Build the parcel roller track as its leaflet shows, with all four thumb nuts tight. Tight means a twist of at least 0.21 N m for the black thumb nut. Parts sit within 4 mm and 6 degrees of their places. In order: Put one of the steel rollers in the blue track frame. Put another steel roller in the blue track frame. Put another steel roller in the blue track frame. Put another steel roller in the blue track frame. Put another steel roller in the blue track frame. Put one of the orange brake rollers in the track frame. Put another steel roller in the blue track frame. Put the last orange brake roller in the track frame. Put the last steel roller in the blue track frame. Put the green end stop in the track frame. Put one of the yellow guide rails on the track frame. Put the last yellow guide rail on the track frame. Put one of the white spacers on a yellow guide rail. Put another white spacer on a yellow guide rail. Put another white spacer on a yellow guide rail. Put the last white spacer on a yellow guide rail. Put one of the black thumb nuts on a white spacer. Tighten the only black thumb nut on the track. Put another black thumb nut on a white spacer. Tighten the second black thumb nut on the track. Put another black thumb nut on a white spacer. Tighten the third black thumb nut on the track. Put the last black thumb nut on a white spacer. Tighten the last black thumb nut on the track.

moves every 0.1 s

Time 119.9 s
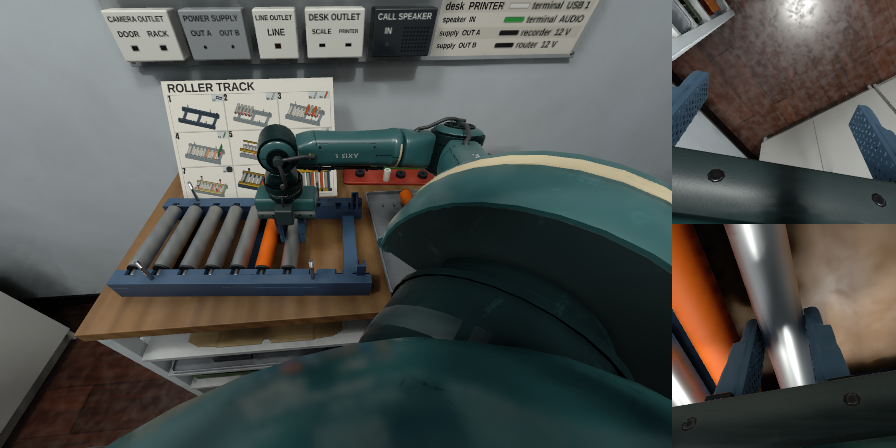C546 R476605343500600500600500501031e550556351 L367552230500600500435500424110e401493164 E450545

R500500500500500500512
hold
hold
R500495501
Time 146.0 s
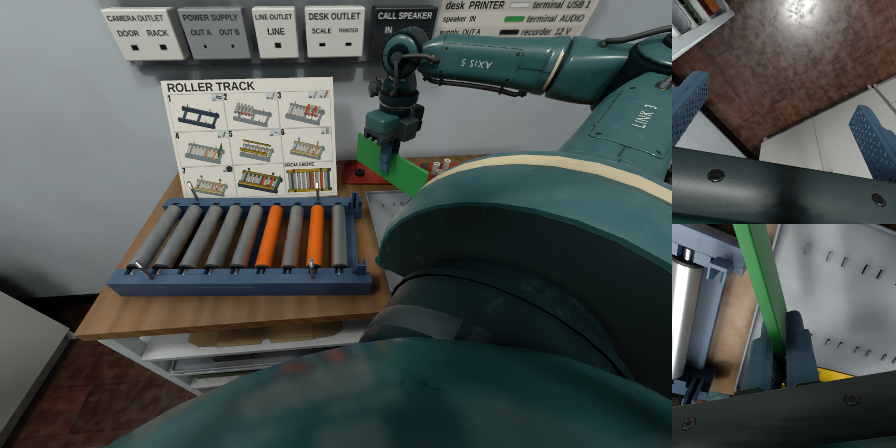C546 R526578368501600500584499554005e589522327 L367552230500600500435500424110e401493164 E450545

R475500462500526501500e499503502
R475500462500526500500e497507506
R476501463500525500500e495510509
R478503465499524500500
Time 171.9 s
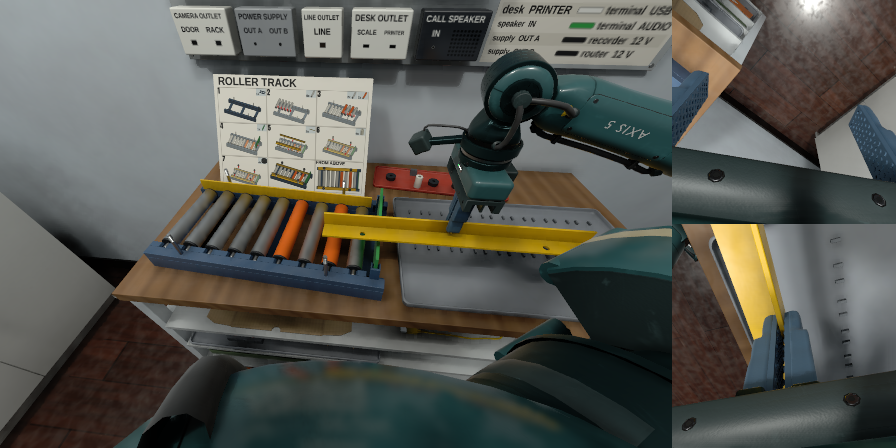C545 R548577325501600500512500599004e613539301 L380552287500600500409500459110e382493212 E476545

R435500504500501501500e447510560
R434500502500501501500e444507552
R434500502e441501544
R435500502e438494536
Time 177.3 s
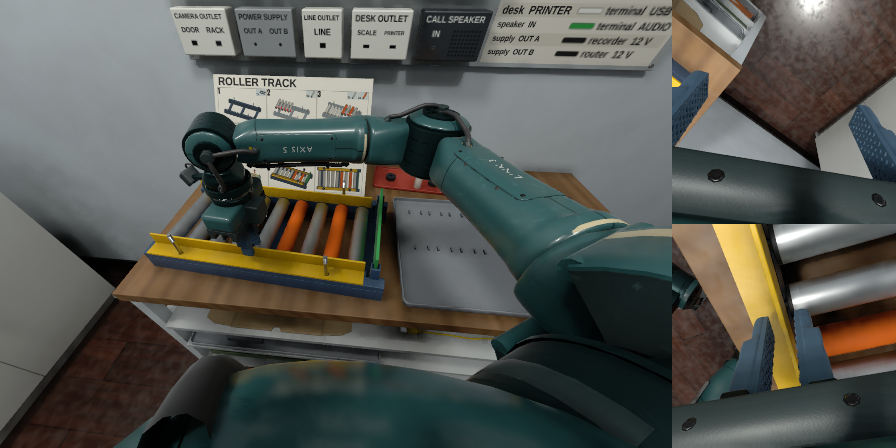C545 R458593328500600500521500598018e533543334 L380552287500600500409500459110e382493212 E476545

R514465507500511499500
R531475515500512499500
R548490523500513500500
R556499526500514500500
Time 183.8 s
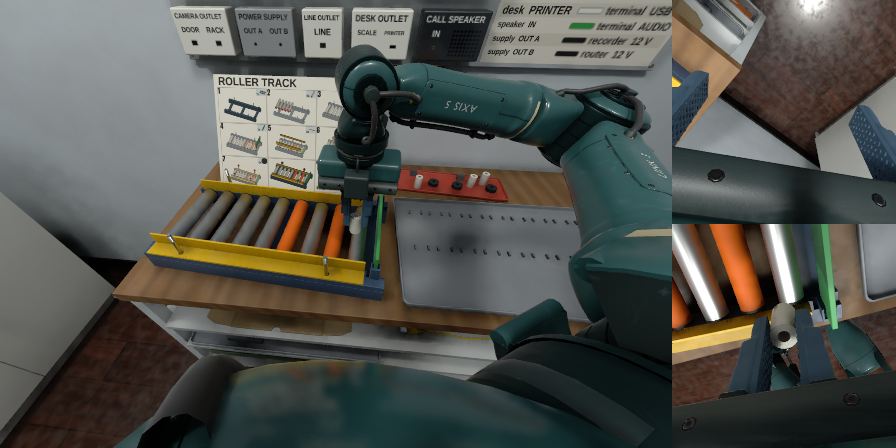C545 R505576325501600501599499484019e580536329 L380552287500600500409500459110e382492212 E476545

R462497472
R472498480
R482499487
R491500493
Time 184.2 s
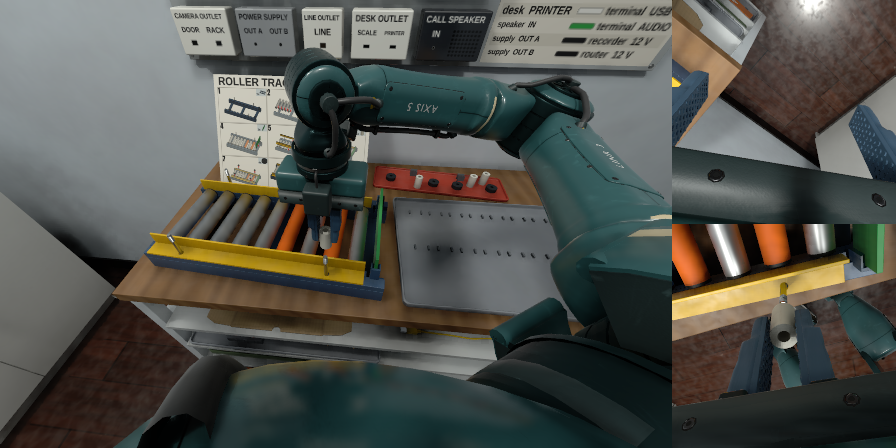C545 R494575317500600500599500484019e567535334 L380552287500600500409500459110e382492212 E476545

hold
hold
hold
R501507500
R501513500
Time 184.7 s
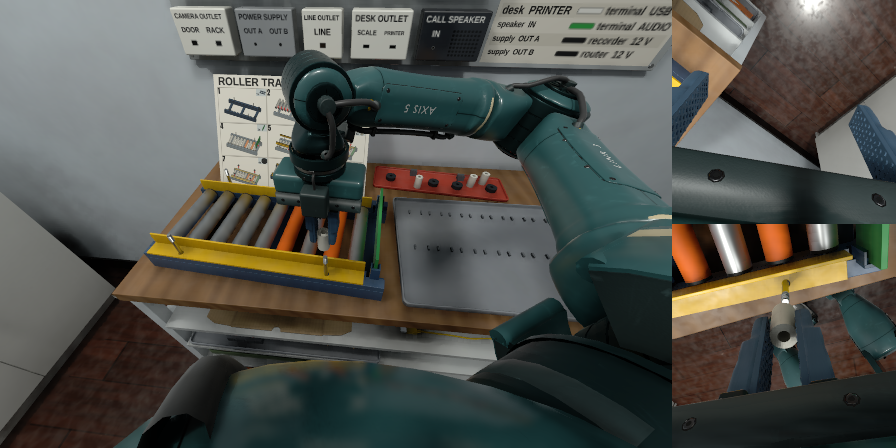C545 R494576317500600500599500484019e566536334 L380552287500600500409500459110e382492212 E476545

R501515500501500499500e501503500
R500513500
R500510500
R500508500
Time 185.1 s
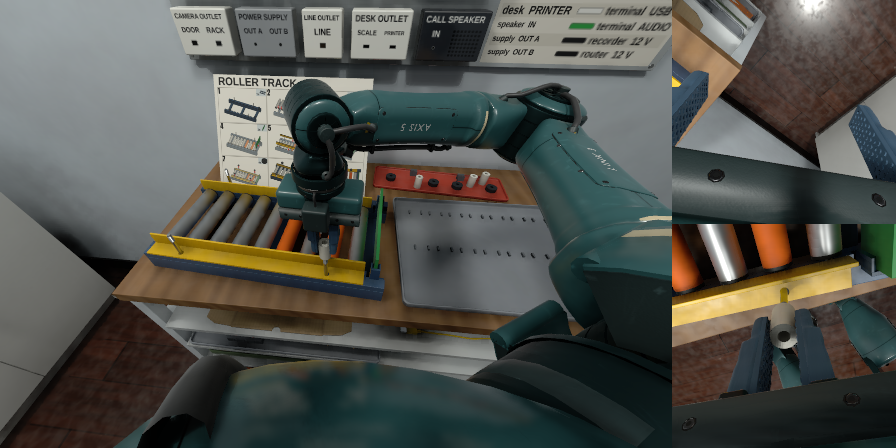C545 R494581317501600501599499484019e566537334 L380552287500600500409500459110e382492212 E476545

R500505500
R500502500
hold
hold
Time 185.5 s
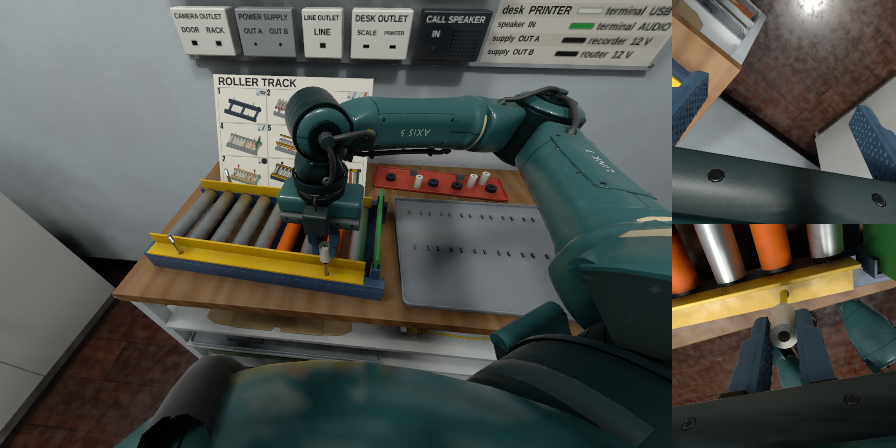C545 R495583317501600501599499484019e566538334 L380552287500600500409500459110e382492212 E476545

R500507500
R500514500
R500519500
R500521500
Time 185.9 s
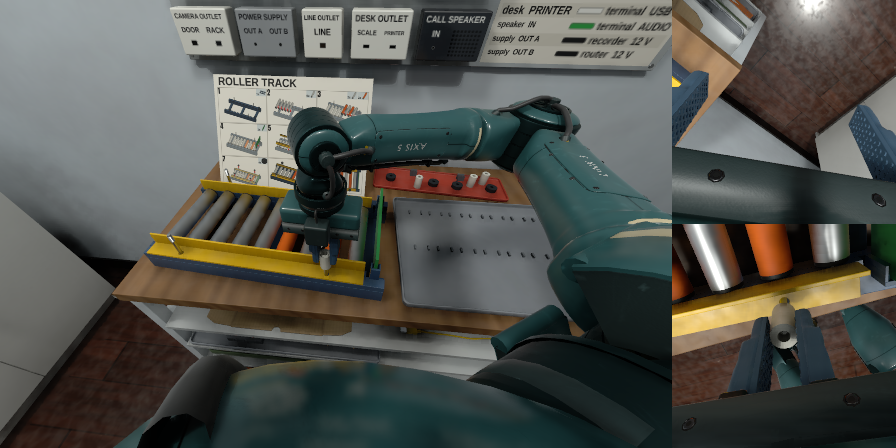C545 R494590317501600501599499484019e566541334 L380552287500600500409500459110e382492212 E476545

R500520500
R500515500
R500508500
hold
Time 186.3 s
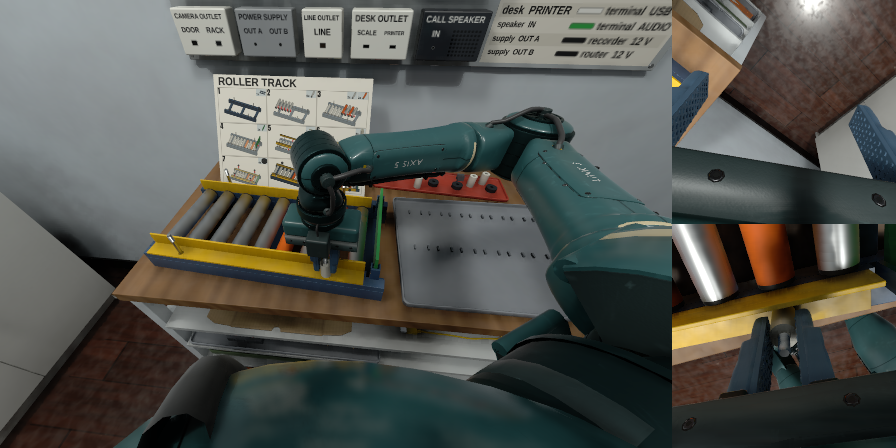C545 R494595317501600501599499484019e567544334 L380552287500600500409500459110e382492212 E476545

hold
R500500500500500500514
R500500500500500500512
hold
hold
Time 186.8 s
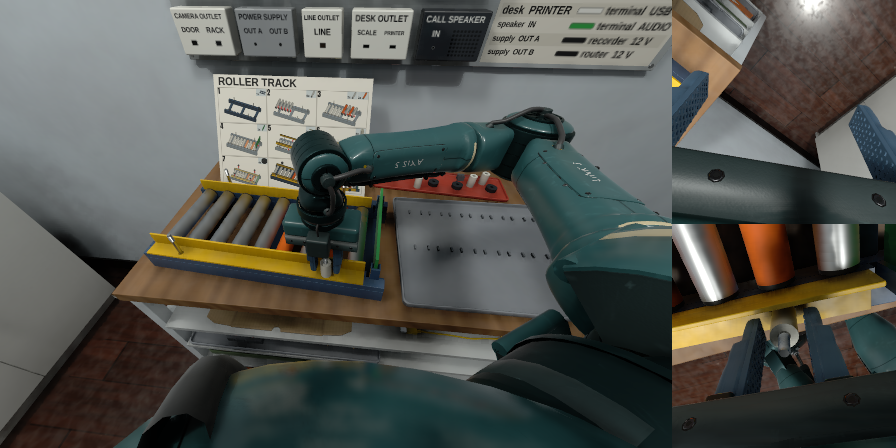C545 R494595317501600501599499484031e567544334 L380552287500600500409500459110e382492212 E476545

R500496500
R500490500
R500483500
R500477500
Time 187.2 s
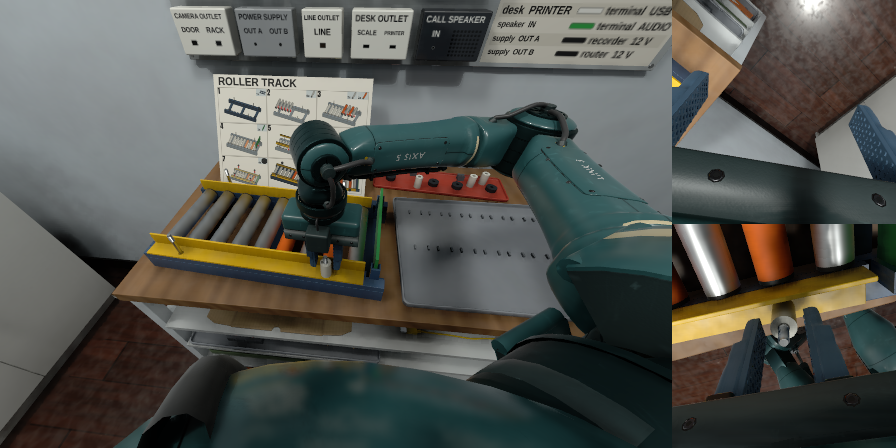C545 R495592317501600501599499484031e567542334 L380552287500600500409500459110e382492212 E476545

R500476500
R500482500
R500489500
R500496500
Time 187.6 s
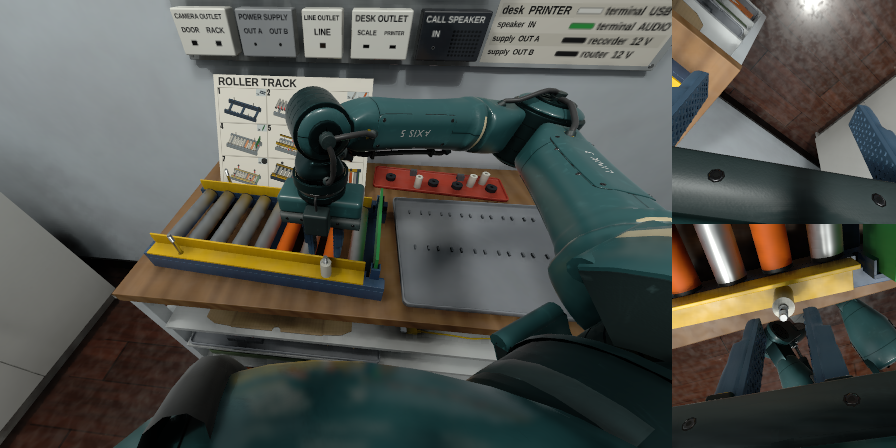C545 R495583317501600501599499484031e566539334 L380552287500600500409500459110e382492212 E476545

hold
hold
R500500500 B500500504
B500499513
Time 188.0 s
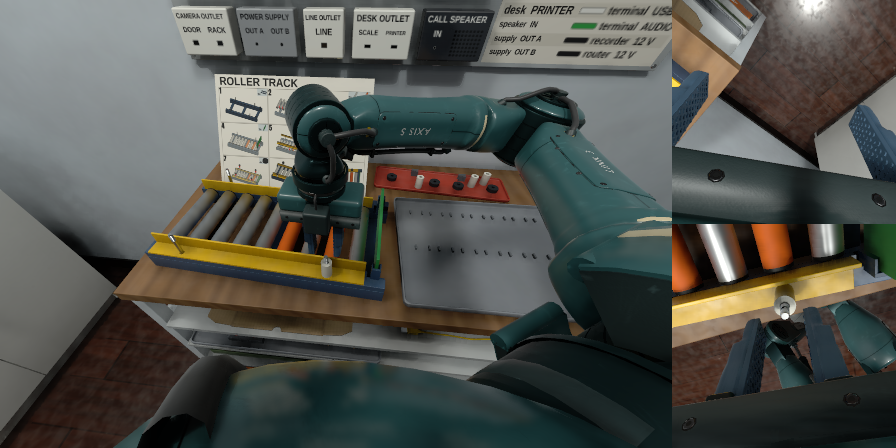C545 R495583317501600501599499484031e567538334 L380552286500600500409500459110e382492212 E476545

B499498527
B499496541
B498495553
B498495562
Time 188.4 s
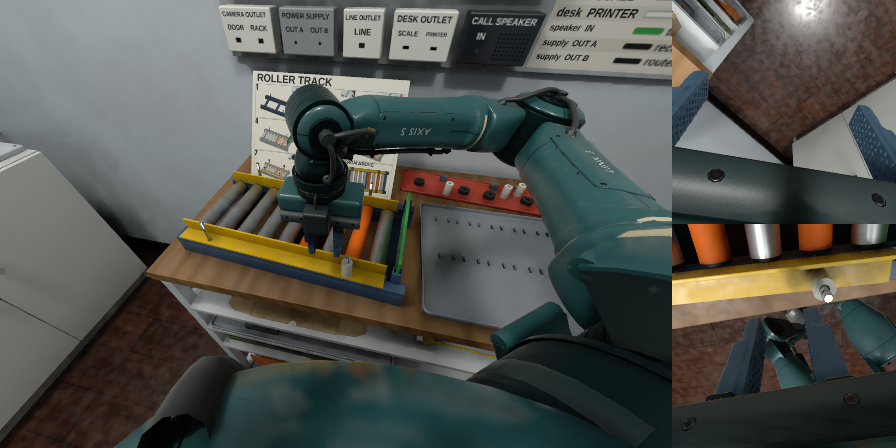C545 R495583317501600500599499484031e569538332 L380552286500600500409500459110e382492215 E476545

B498494569
B498494571
B498494571
B498494569
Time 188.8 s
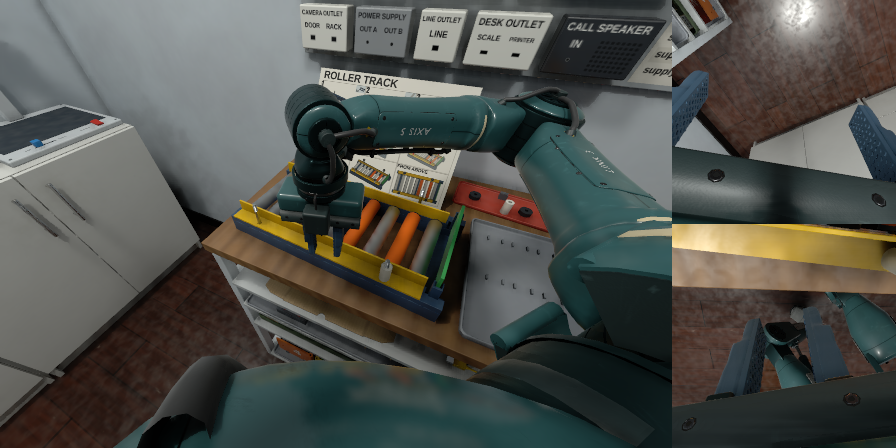C545 R495583317501600500599499484031e569538332 L380552287500600501409500459110e382492215 E476545

B498494563
B499495554
B499497543
B499498530
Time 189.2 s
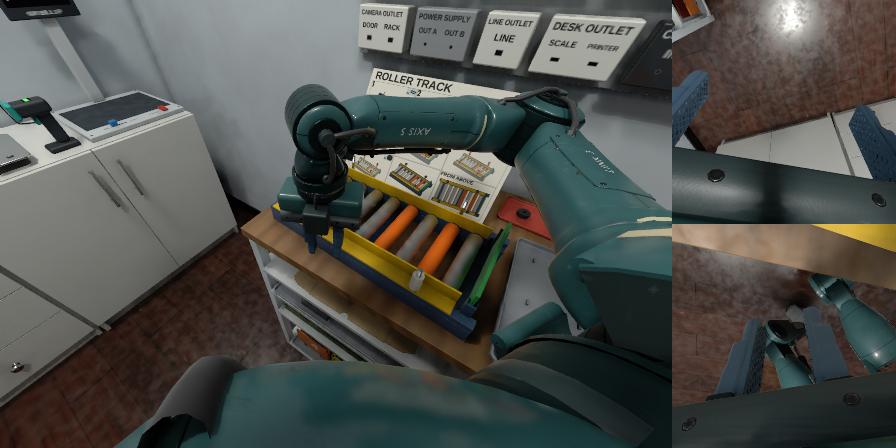C545 R495583317501600500599499484031e567538333 L380552287500600501409500459110e382492213 E476545

B499499516
hold
hold
hold
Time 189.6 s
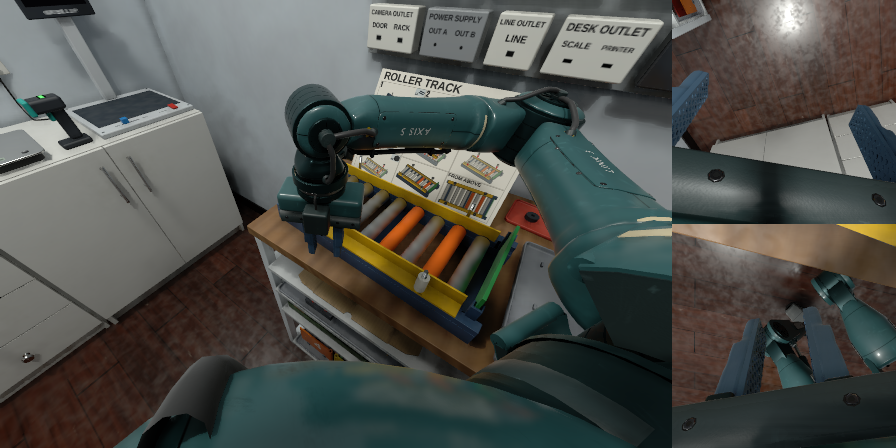C545 R495583317501600501599499484031e566538334 L380552287500600500409500459110e382492212 E476545

hold
E498500
E482500
E453500
E421499
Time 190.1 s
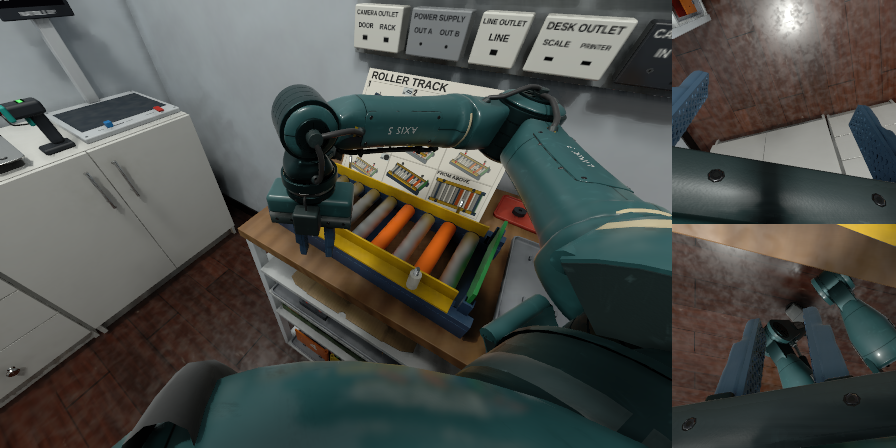C545 R491583317501600501599499488031e562538337 L378552282500600500410500456110e383492207 E473545

E402499
E402499
E422500
hold
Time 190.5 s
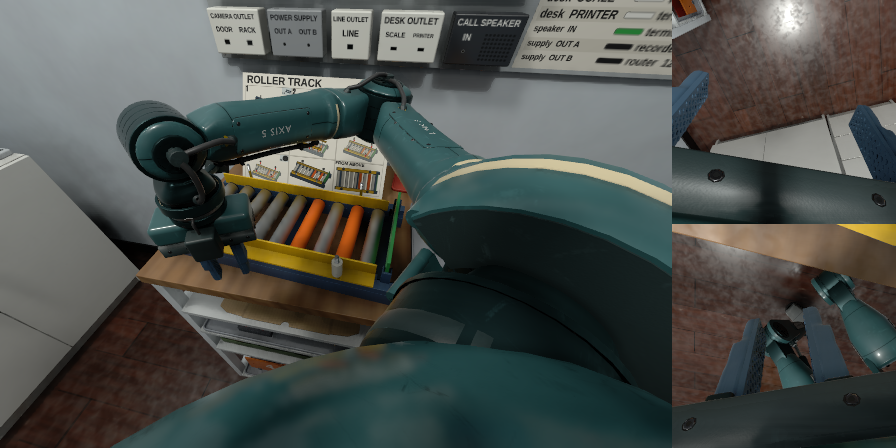C545 R455583305500600501595499531031e511538353 L367552226500600500437500422110e403492161 E449545

hold
hold
hold
hold
hold
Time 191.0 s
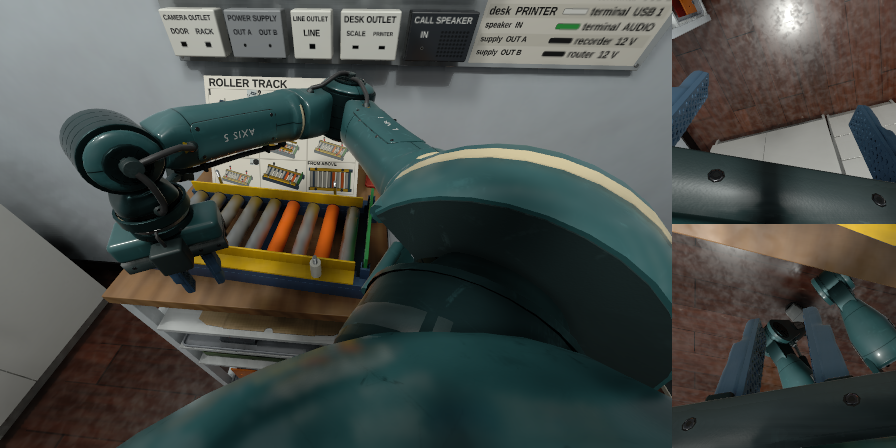C545 R450583302500600501593499537031e502538354 L368552216500600500443500418110e409492154 E444545

hold
R507500507
R516500515
R527500525
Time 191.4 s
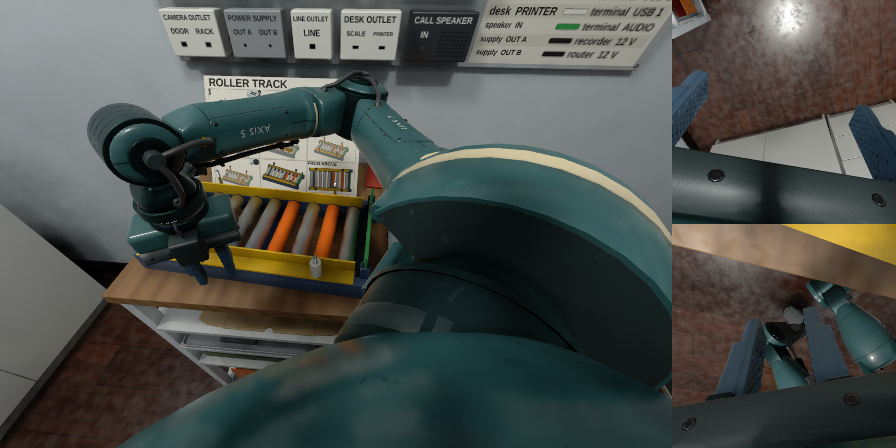C545 R455583307500600501593499537031e507539355 L368552216500600500443500418110e409492154 E444545

R535500534
R542500540
R546500542
R547499543
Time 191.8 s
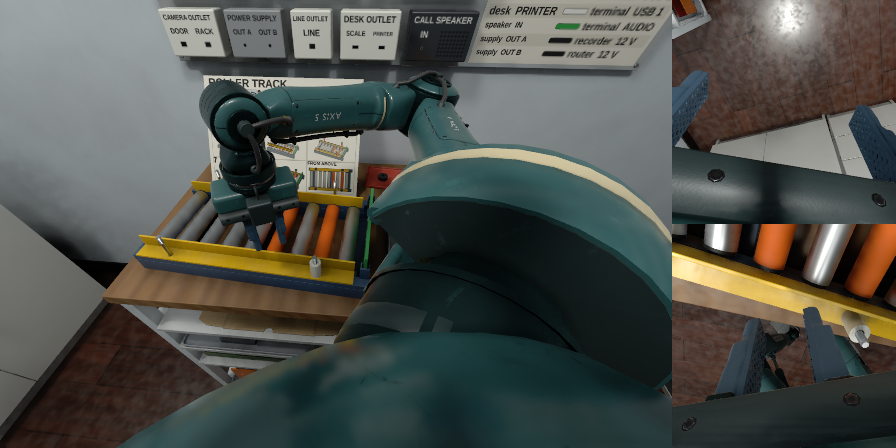C545 R473583324500600501593500537031e535539357 L368552216500600500443500418110e409492154 E444545

R548499544
R548499544
R547500544
R547500545
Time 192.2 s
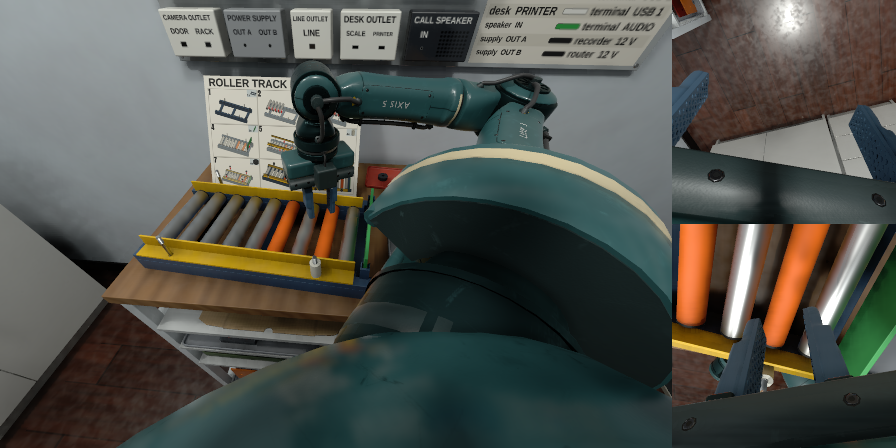C545 R494582344500600500593500537031e566538347 L368552216500600501443500418110e409492154 E444545

R547500546
R548500546e536499472
R548500545
R547500545
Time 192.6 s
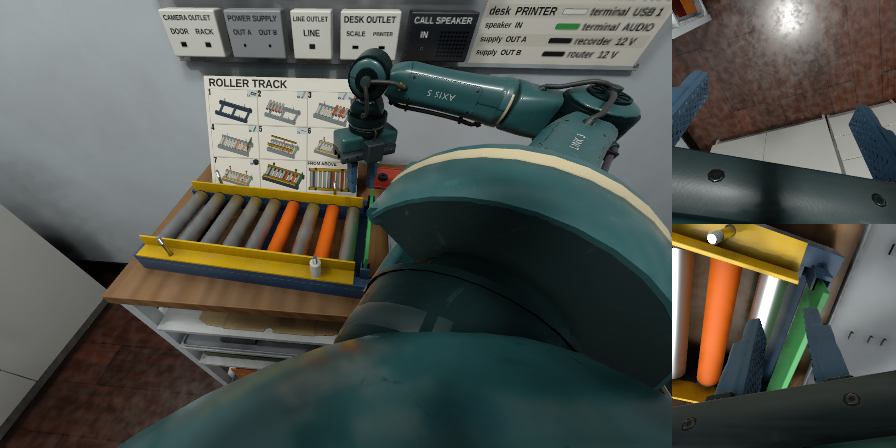C545 R512582361500600500593500537031e582537335 L368552216500600500443500418110e409492154 E444545

R547501545501501499500
R545504546501504500500e510501489
R544509547500508500500
R544516546500514500500
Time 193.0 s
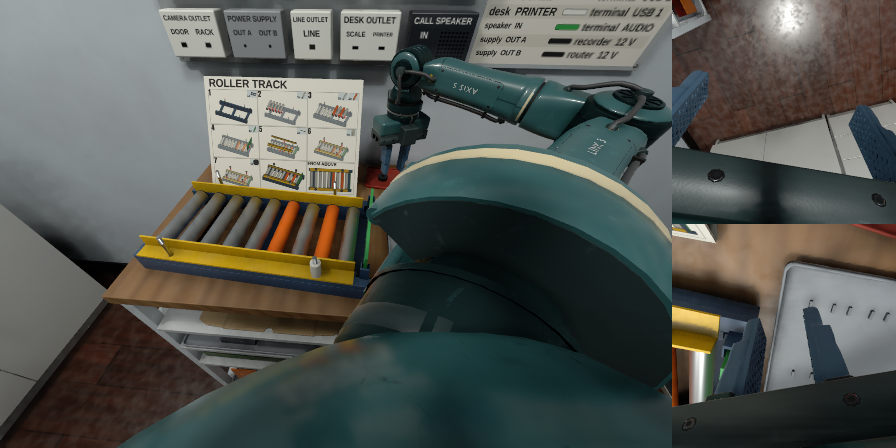C545 R535585384500600500596500529031e587536329 L368553216500600500443500418110e409492154 E444545

R542521544500519499500
R537522541500521499500
R530522535501520500500e492504510
R521517526501516500500
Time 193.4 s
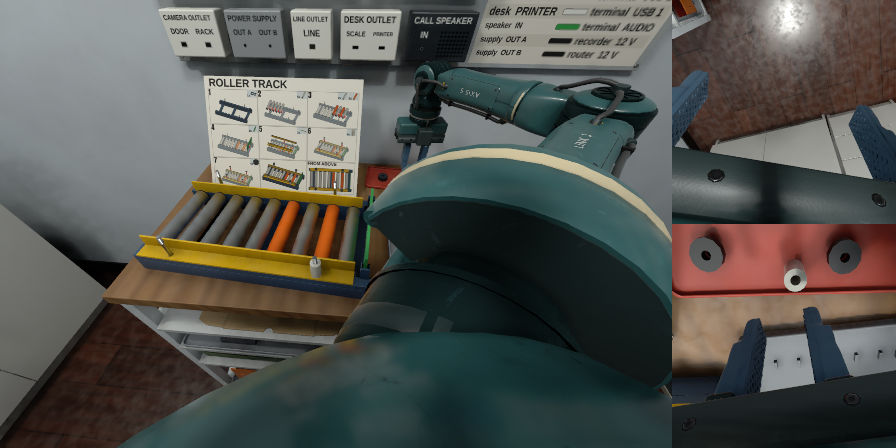C545 R551595400500600500600500499031e585536332 L368553216500600500443500418110e409492154 E444545

R512510517501511500500
R504505509501506499500
hold
R499500501500500500500
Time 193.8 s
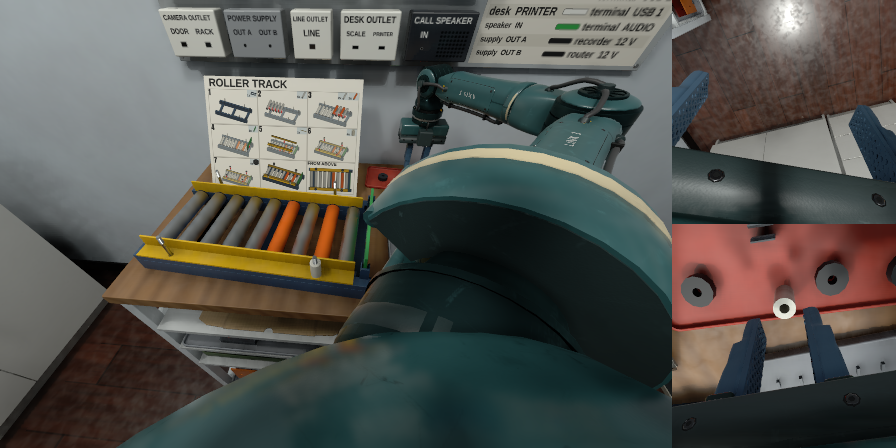C545 R553596403500600500600500492031e583537334 L368552216500600500443500418110e409492154 E444545

R500500500
hold
hold
hold
R500506500
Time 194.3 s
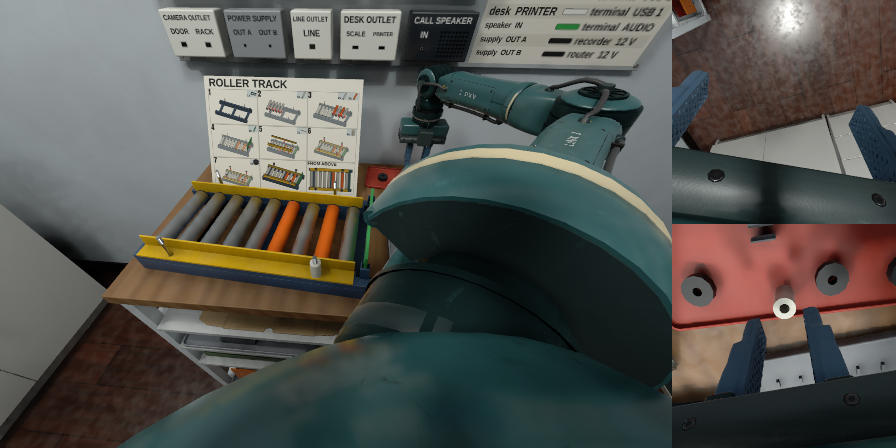C545 R553597403500600500600500492031e583537334 L368552216500600500443500418110e409492154 E444545

R500513500
R500519500
R500521499
R500519499
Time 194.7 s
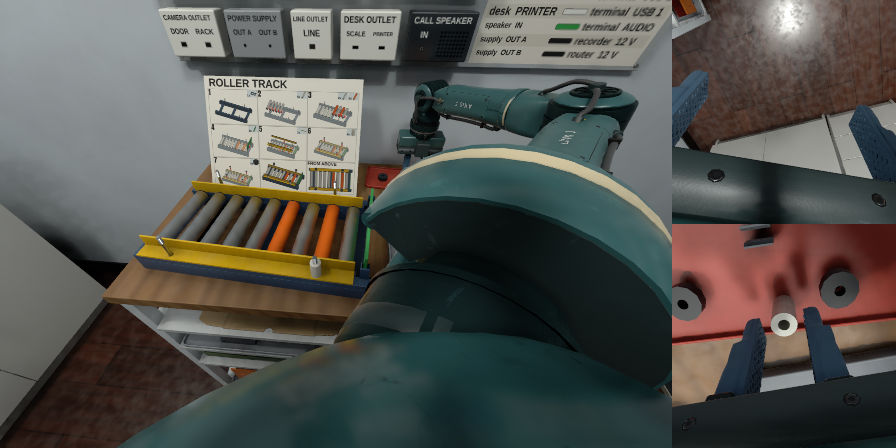C545 R554605403500600500600500492031e582537335 L368552216500600500443500418110e409492154 E444545

R500514500
R500507500
R499502500
hold
R500500500500500500478
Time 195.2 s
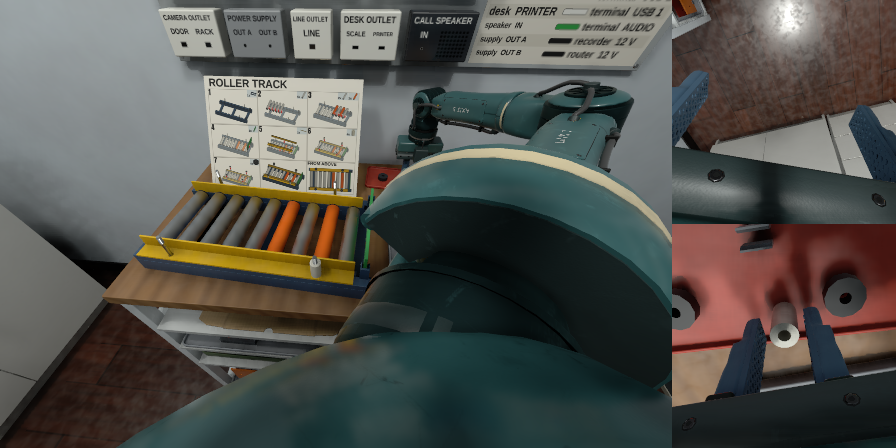C545 R553608403500600500600500492031e582537335 L368552216500600500443500418110e409492154 E444545

R500500500
hold
hold
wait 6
R501500500
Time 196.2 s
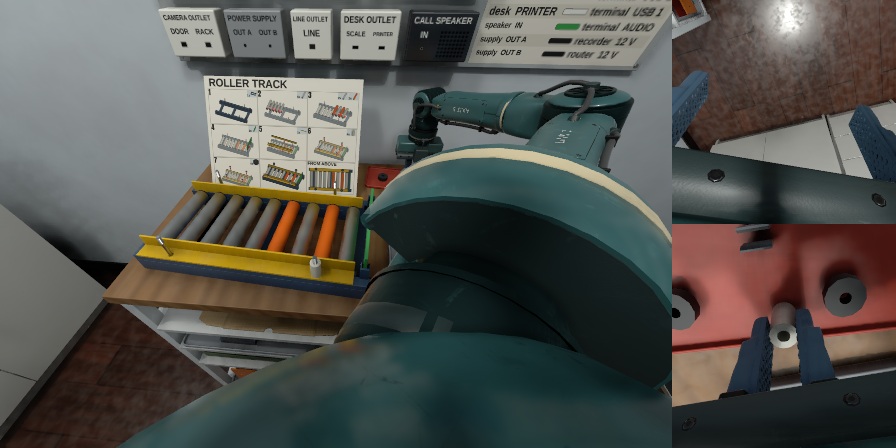C545 R553608403500600500600500492019e582537335 L368552216500600500443500418110e409492154 E444545

hold
hold
hold
R500491500
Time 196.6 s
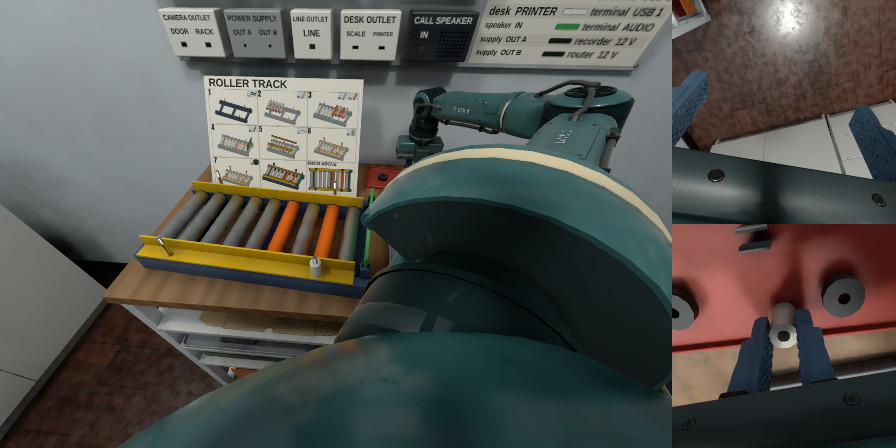C545 R554607403500600500600500492019e582537335 L368552216500600500443500418110e409492154 E444545

R499480499
R494469493500501500500
R487461485e508501492
R477460473500501500500e510501489
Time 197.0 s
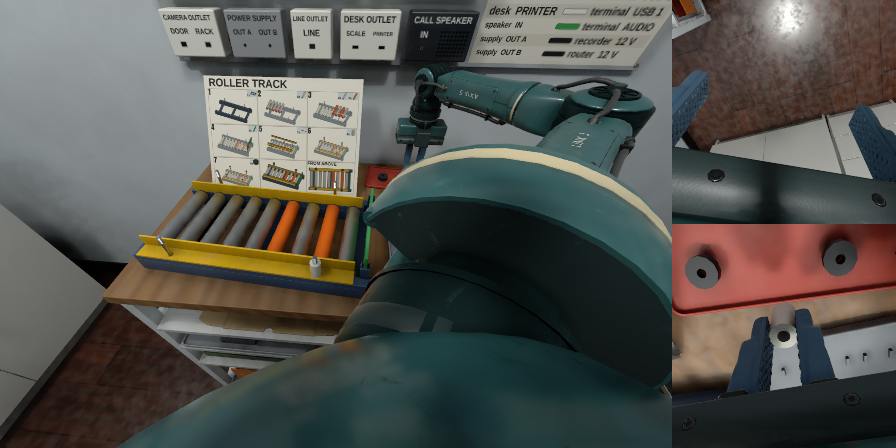C545 R551595400500600500600500491019e584536332 L368552216500600500443500418110e409492154 E444545

R468464464500502500500e508500491
R461469460499502500500e504500495
R455473461499502500500
R449481464499502500500
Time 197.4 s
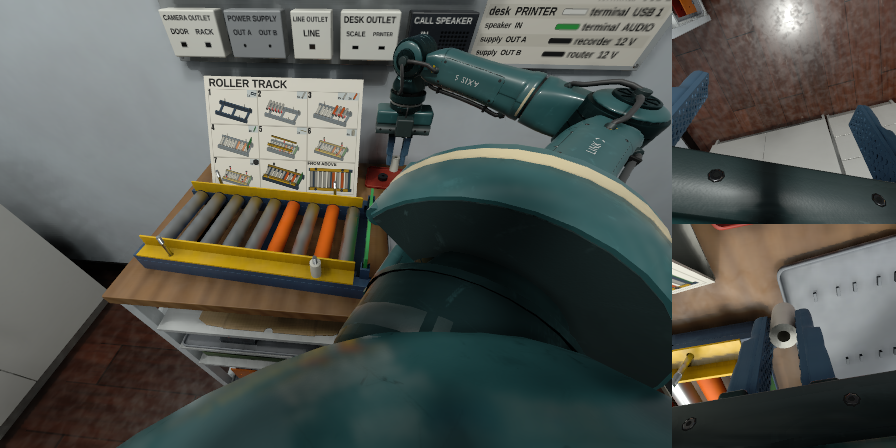C545 R532580382501600501599500488019e587536330 L368553216500600500443500418110e409492154 E444545

R445489467
R443495471
R441498473
R440499474499501501500
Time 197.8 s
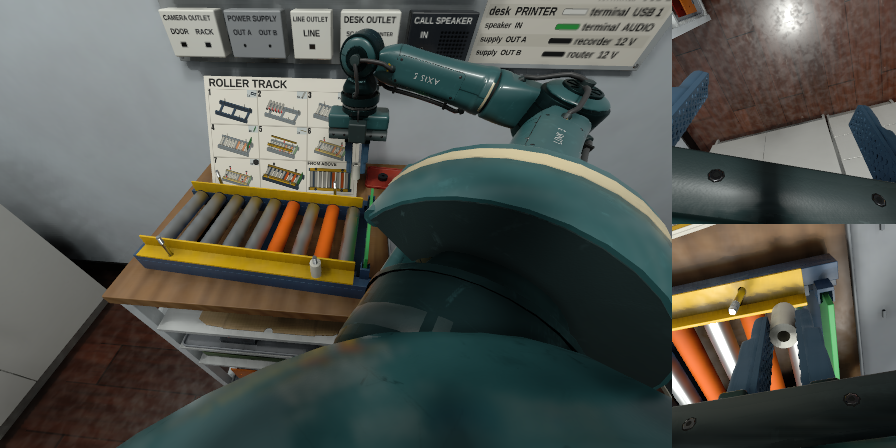C545 R507578369501600500599499487019e577536340 L368553216500600500443500418110e409492154 E444545

R440499474
R441498474
R441498474
R441498474e445501522 Le500500501
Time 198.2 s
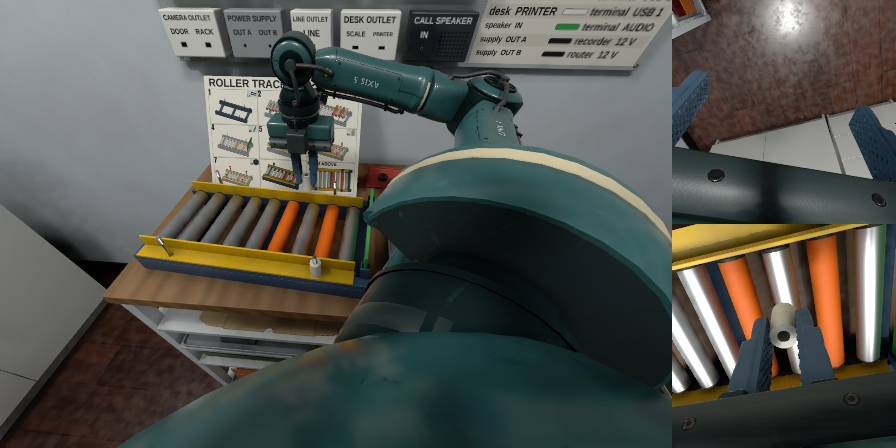C545 R484577359500600500599500486019e557539352 L368552216500600500443500418110e409492154 E444545

R441498475
R441498475
R441499474500501500500
R441499475
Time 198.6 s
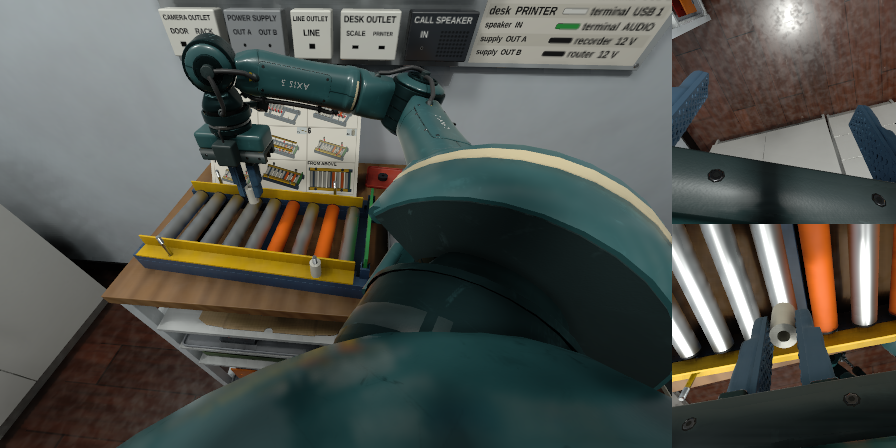C545 R455576346501600500599499485019e530539358 L368552216500600500443500418110e409492154 E444545

R441499475
R441499474
R442499474
R447499476
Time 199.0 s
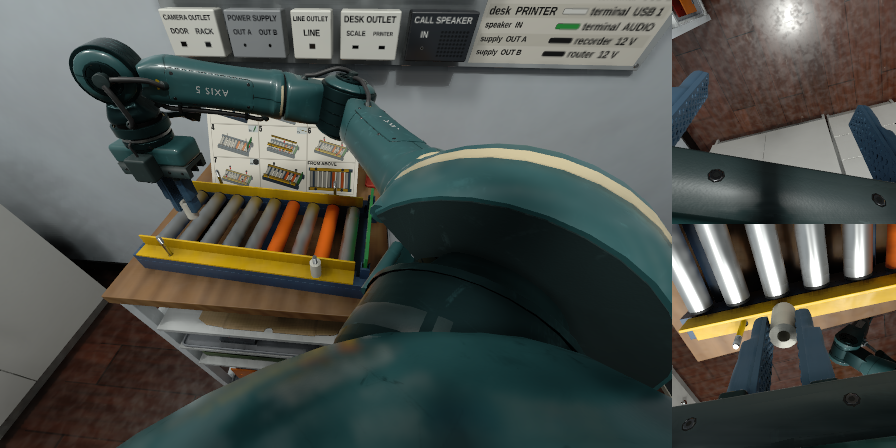C545 R432575336501600499599499485019e502538354 L368552216500600500443500418110e409492154 E444545

R454499479501501501500
R466499486
R478500492
R489500496
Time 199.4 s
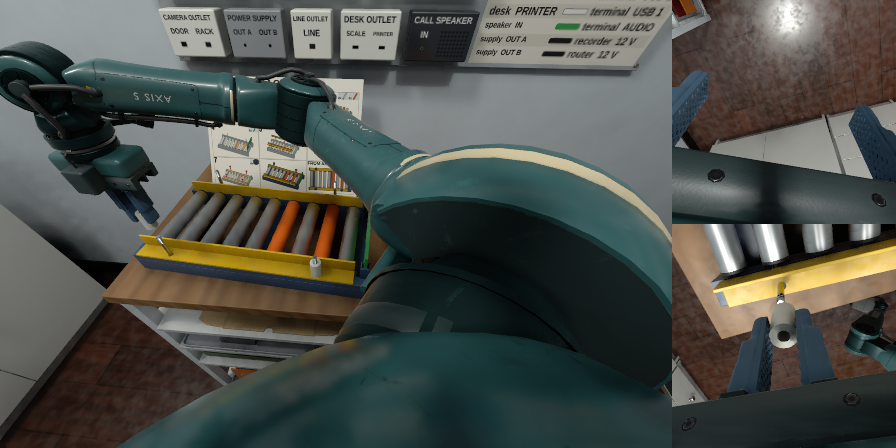C545 R417575329501600500599499484019e487537347 L368552216500600500443500418110e409492154 E444545

hold
hold
hold
hold
R500507500
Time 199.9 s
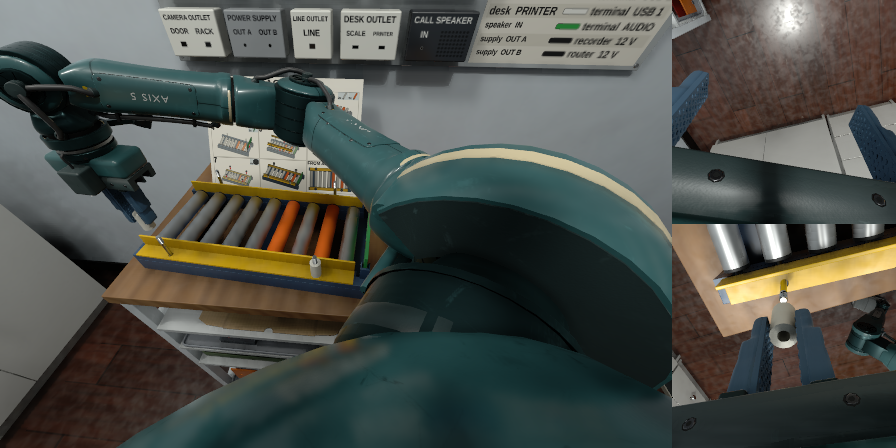C545 R416575329500600500599500484019e486537346 L368552216500600500443500418110e409492154 E444545

R501514500
R501515501e504505503
R500512501e503502502
R500510500
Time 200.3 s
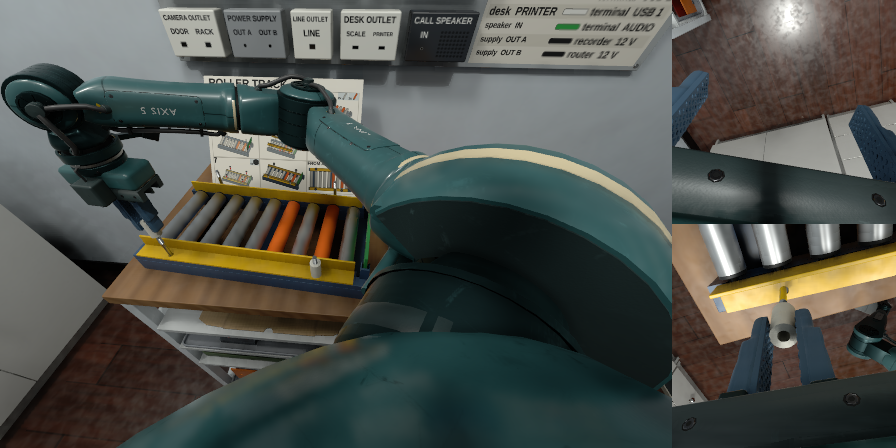C545 R416581329500600500599500484019e487539347 L368552216500600500443500418110e409492154 E444545

R500509500
R500505500
hold
hold
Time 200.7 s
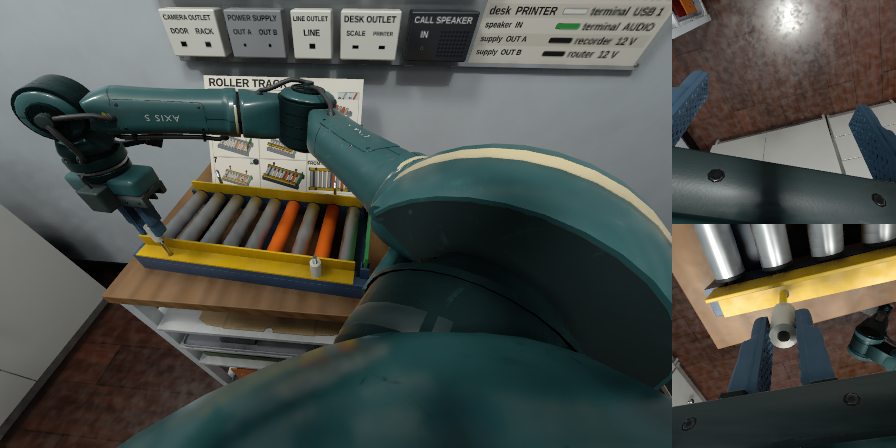C545 R416583329500600500599500484019e487540347 L368552216500600500443500418110e409492154 E444545

R500507500
R500514500
R500520500
R500521500
